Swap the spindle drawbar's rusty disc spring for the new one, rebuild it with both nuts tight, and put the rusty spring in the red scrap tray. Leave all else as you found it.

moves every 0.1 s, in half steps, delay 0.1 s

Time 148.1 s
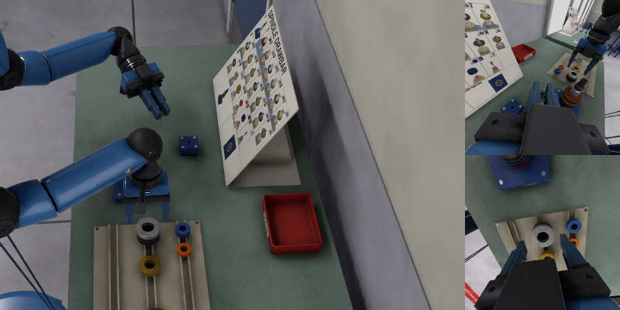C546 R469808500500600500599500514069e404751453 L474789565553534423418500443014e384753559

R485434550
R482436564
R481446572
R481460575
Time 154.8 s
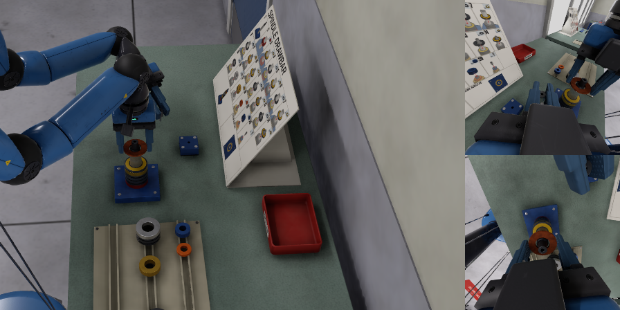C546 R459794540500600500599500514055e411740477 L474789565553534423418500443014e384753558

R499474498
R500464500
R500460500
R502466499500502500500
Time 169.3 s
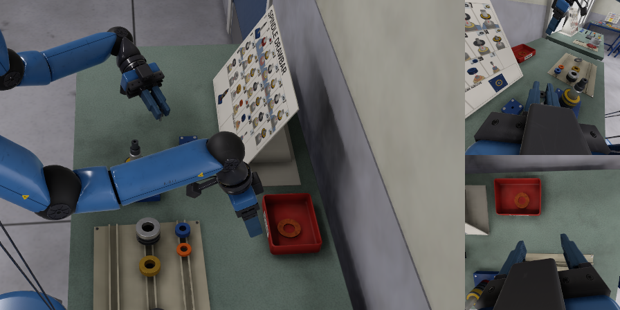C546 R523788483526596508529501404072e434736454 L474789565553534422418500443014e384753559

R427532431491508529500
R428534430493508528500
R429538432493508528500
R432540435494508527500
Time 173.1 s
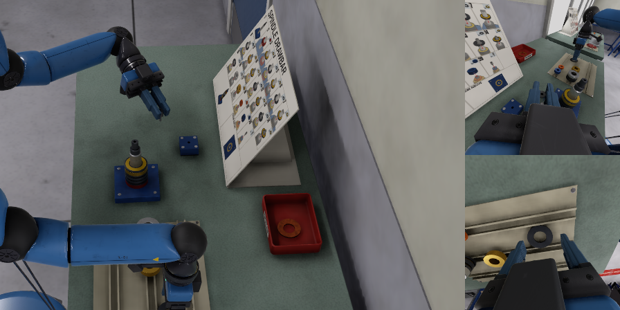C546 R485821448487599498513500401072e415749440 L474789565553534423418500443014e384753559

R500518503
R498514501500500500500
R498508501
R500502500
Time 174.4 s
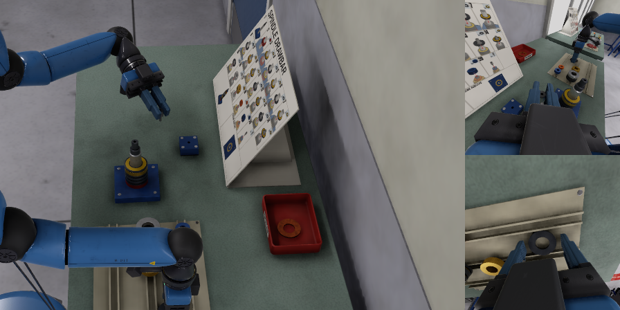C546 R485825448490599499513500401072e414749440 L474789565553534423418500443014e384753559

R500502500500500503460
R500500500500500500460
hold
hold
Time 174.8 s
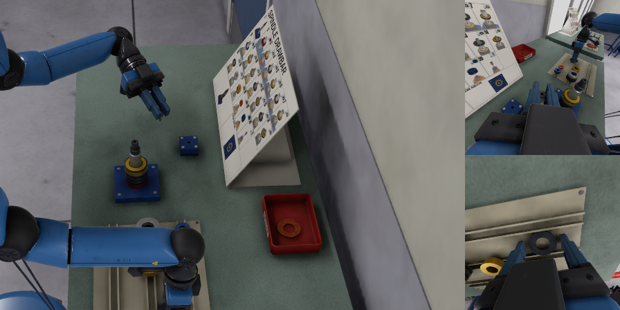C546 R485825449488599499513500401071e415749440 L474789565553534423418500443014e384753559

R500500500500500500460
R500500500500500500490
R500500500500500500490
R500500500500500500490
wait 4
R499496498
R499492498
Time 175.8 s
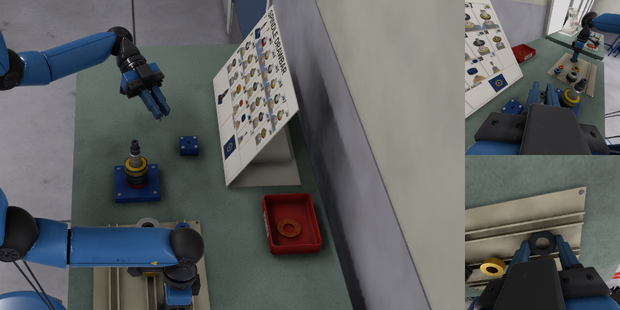C546 R485825449488599499513500401055e415749440 L474789565553534423418500443014e384753559

R500488500
R501484502
R500480500500496497500
R502474499500492494500
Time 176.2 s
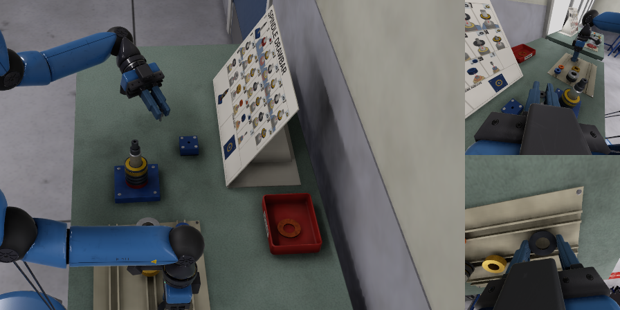C546 R485823449488599499513500401055e414749440 L474789565553534423418500443014e384753559

R500470500500490494500
R499472498502492496500
R499484498502496496500
R500496500
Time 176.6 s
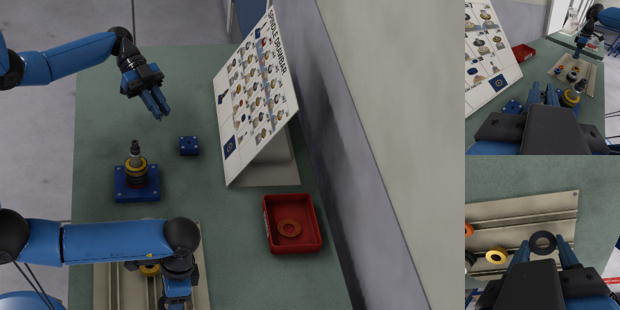C546 R485817448493600499520500402055e411751439 L474789565553534423418500443014e384753559

R500500500
hold
R498496501500498500500
R495484515500490500500
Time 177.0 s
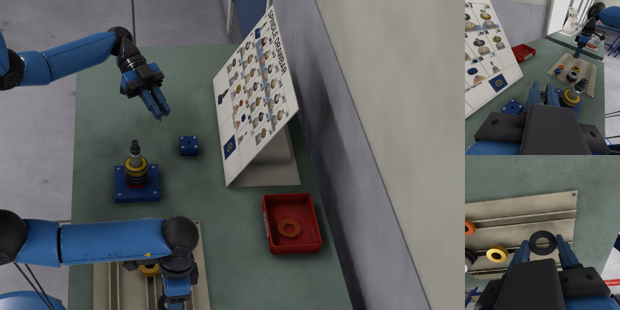C546 R485817448494600499520500402055e410751439 L474789565553534423418500443014e384753559

R493472528500484497500
R492466533502480496500
R490464538502480496500
R490462540502478496500
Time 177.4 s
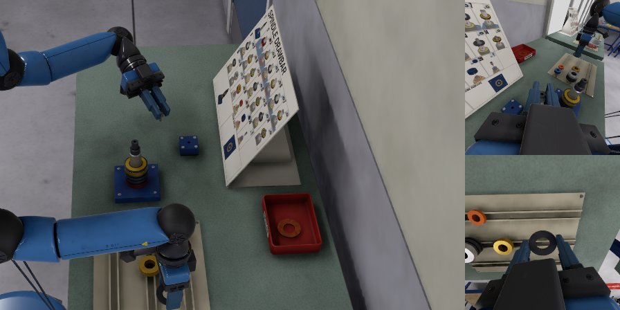C546 R484812453496600499531500405055e408751441 L474789565553534423418500443014e384753559

R487462543502476496500
R484460549503474497500
R481462554503474497500
R482464558502472499500
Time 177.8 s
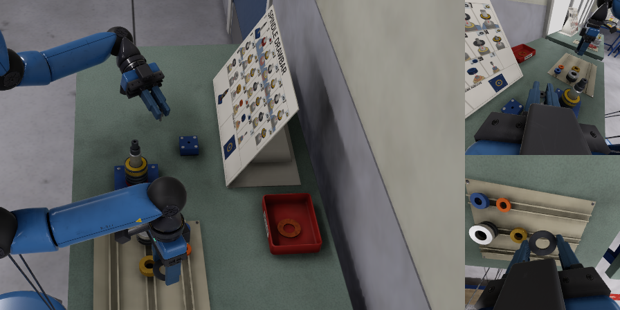C546 R481803463499600500547500412055e406752443 L474789565553534423418500443014e384753559

R480468562500470500500
R480470568500468500500
R478472572502466499500
R475472575501464502500
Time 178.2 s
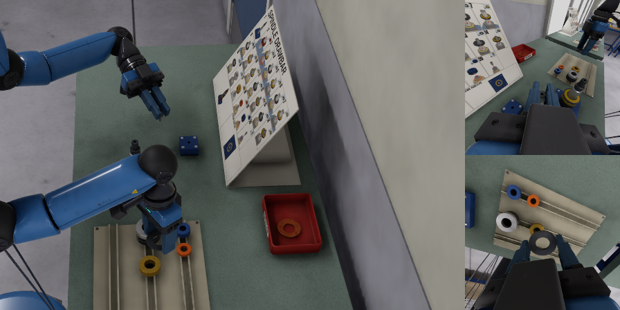C546 R477796477500600500566500425055e405752447 L474789565553534423418500443014e384753559

R472472578501464502500
R472474583500464500500
R473478585500464500500
R475480583501466502500
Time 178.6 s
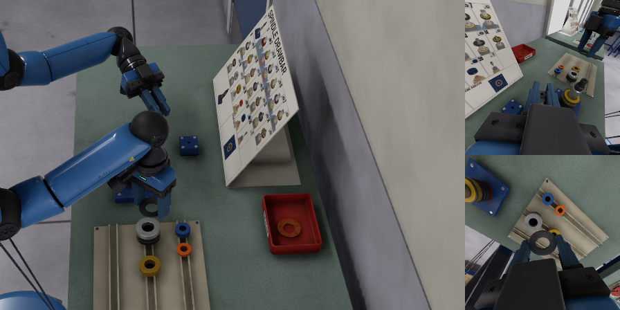C546 R472790494500600500584500446055e407750453 L474789565553534423418500443014e384753559

R476482582501466502500
R476486579500468500500
R478490575502468499500
R480492571503470500500
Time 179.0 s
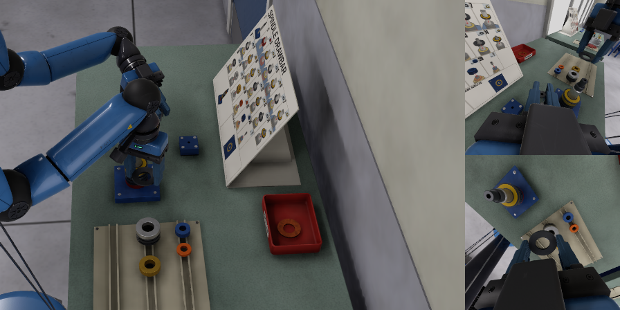C546 R467787513500600499595500470055e409747462 L474789565553534423418500443014e384753559

R481494567501472502500
R482496561500474500500
R482496558500476500500
R482498553500478500500
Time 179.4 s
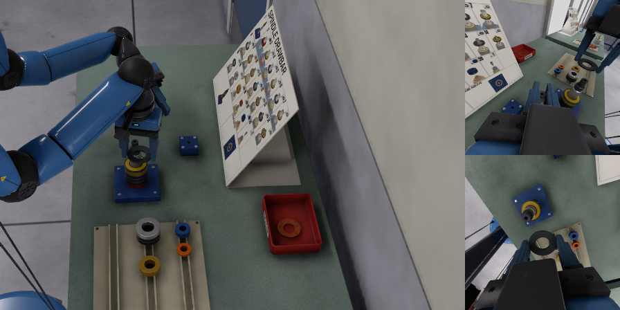C546 R463785528499600500600500492055e411743470 L474789565553534423418500443014e384753558

R484500546502478499500
R486504536503480500500
R491506526501482502500
R493504514500488500500
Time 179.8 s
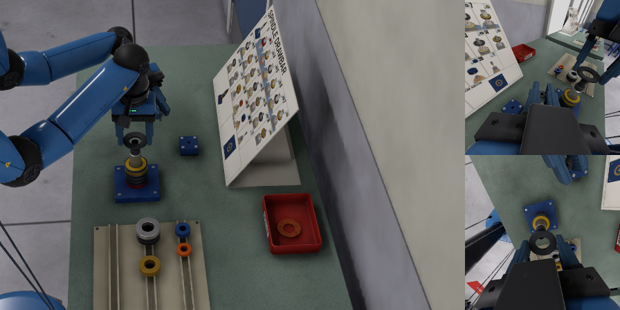C546 R460786538500600500600500508055e411740476 L474789565553534423418500443014e384753559

R498500504
hold
hold
hold
hold
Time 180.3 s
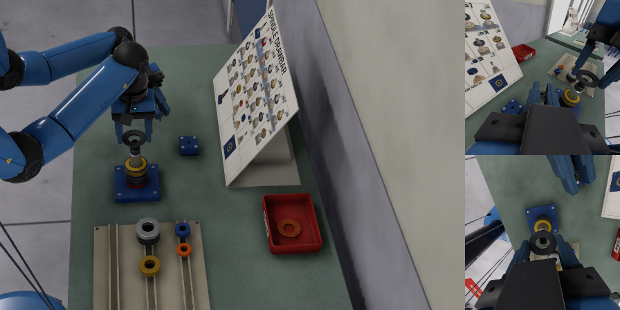C546 R459786540500600500599500514055e411739478 L474789565553534423418500443014e384753559

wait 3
R499508498
R499518498
R500524500
R500526500
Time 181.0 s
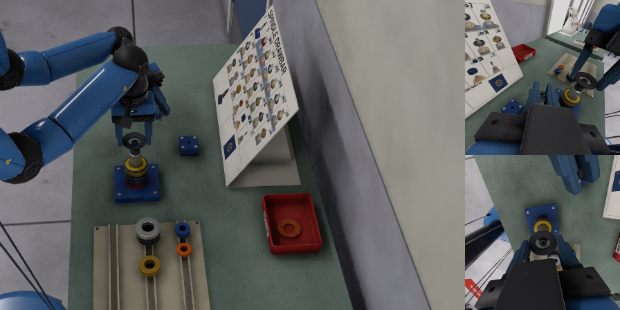C546 R459789540499600500599501513055e411740477 L474789565553534423418500443014e384753559

R500522500
R500518500
R500512500
R499508498
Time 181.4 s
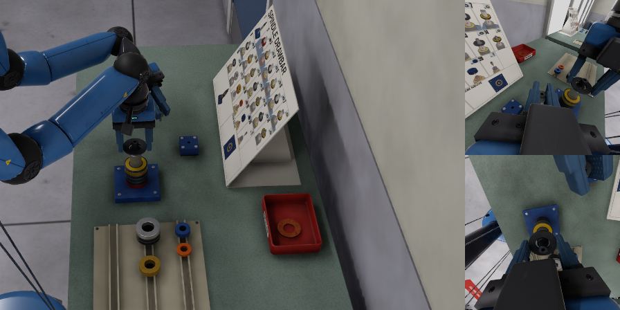C546 R459794540499600500599501513055e411740477 L474789565553534423418500443014e384753559

R499504498
hold
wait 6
R503500500
R503502500
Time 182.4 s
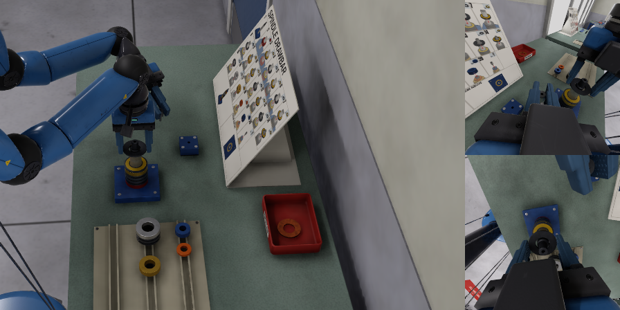C546 R459795540500600500599500513055e411740477 L474789565553534423418500443014e384753559

R501504502
R500506500
R500506500
R499506498
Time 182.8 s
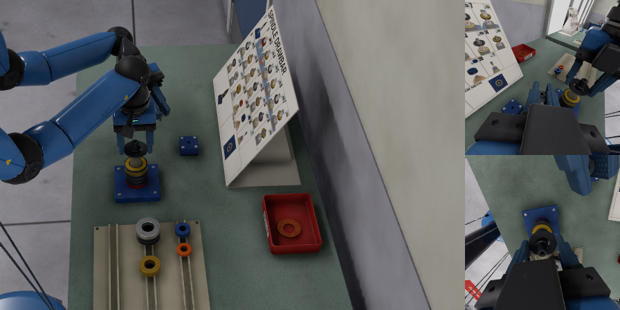C546 R460796540500600500599500514055e411740477 L474789565553534423418500443014e384753559

R500504500
R500506500
R500504500
R500506500
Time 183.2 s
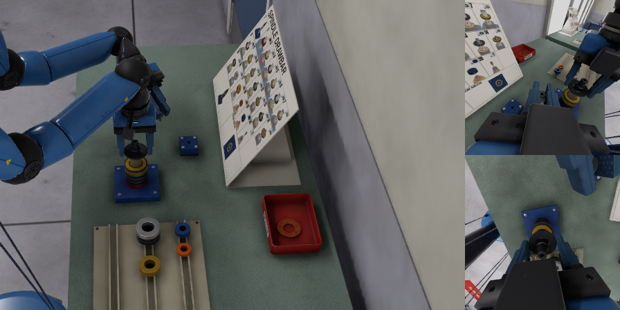C546 R460797540499600500599501514055e411740477 L474789565553534423418500443014e384753559

R500508500
R500510500
hold
hold
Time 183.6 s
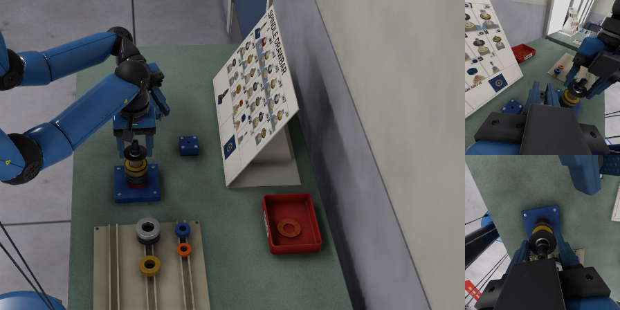C546 R459799540499600500599501514055e411740477 L474789565553534423418500443014e384753558

hold
R500504500
R500512500
R500516500
R500516500
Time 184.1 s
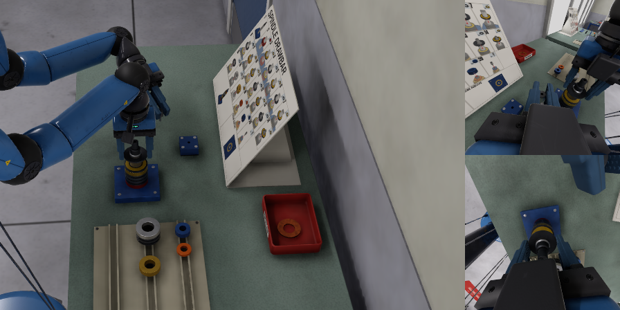C546 R459800540499600500599501513055e411740477 L474789565553534423418500443014e384753559

R498516501
R498516501
R500512500
R501510502
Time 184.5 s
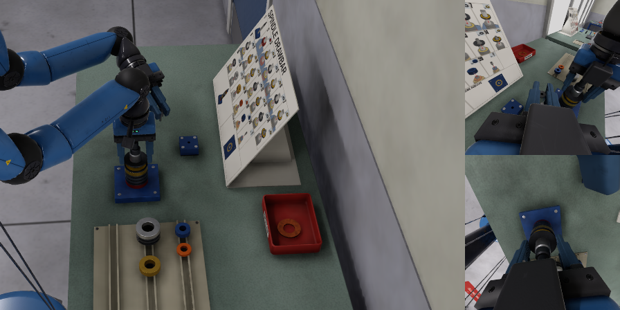C546 R459804540500600500599500513055e411740477 L474789565553534423418500443014e384753559

R501508502
R500506500
R500504500
hold
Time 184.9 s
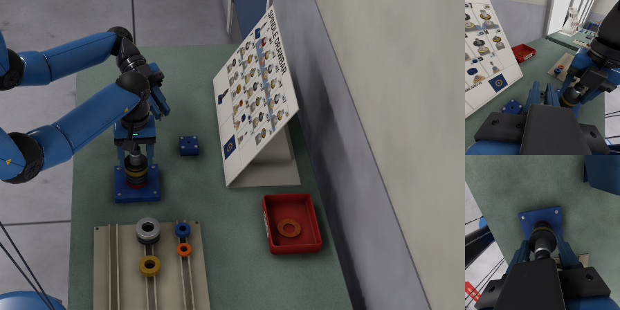C546 R459806540499600500599501514055e411740477 L474789565553534423418500443014e384753559

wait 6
R500502500500500500516
hold
hold
hold
hold
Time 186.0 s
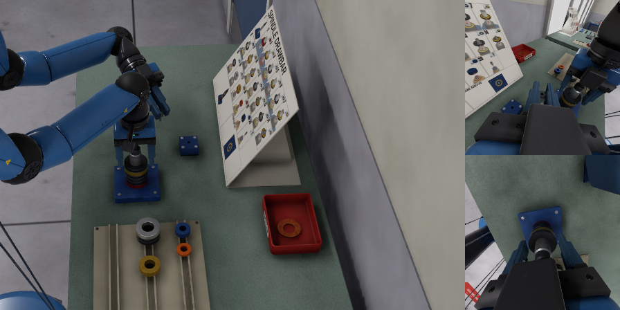C546 R459807540500600500599500514071e411740477 L474789565553534423418500443014e384753559

hold
hold
hold
R503498482
R505496461
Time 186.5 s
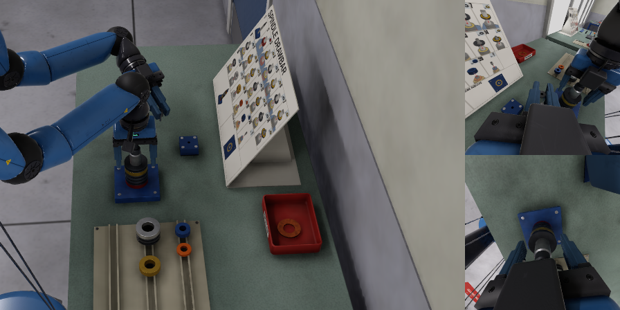C546 R459806540500600500599500514071e411740477 L474789565553534423418500443014e384753559

R508498448
R509496444 L499498498
R511498434
R516502427
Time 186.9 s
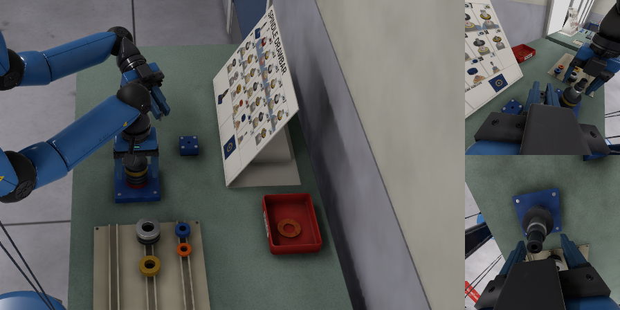C546 R461806528500600500599500514071e409744470 L474789565553534423418500443014e384753559

R522506422
R526510421
R526514427
R524518436
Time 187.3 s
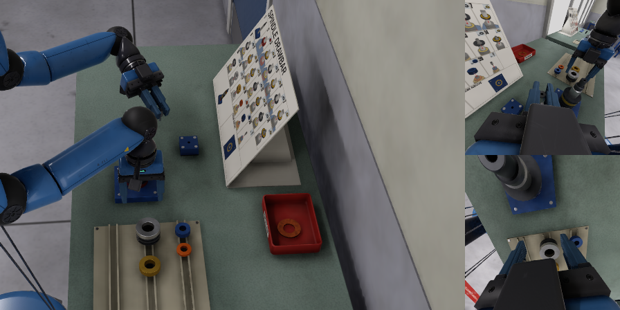C546 R466807511499600500599500514071e406749460 L474788565553534423418500443014e384753558

R516524451
R509528465
R504536478
R502544485
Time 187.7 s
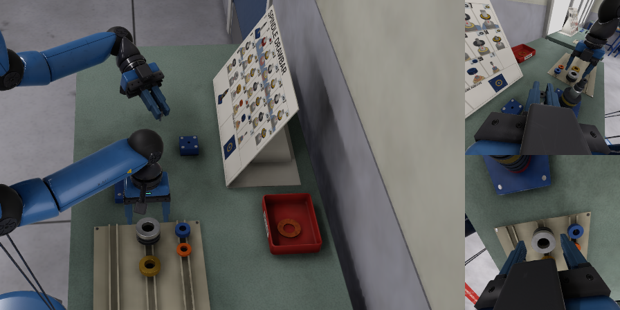C546 R469813501499600500599501514071e405751454 L474788565553534423418500443014e384753558

R501540492
R500532497
R500524500
R500518500
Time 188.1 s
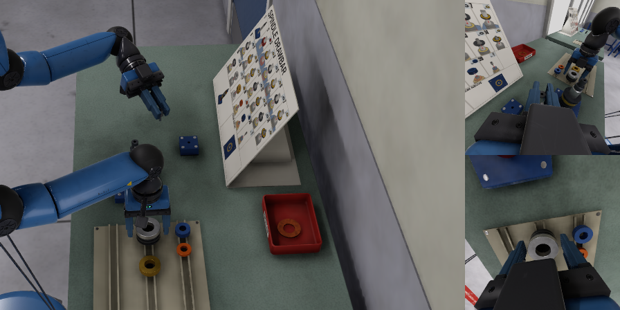C546 R470822499499600500599501514071e405751454 L474789565553534423418500443014e384753558

R499512498
R499506498
hold
R500502500
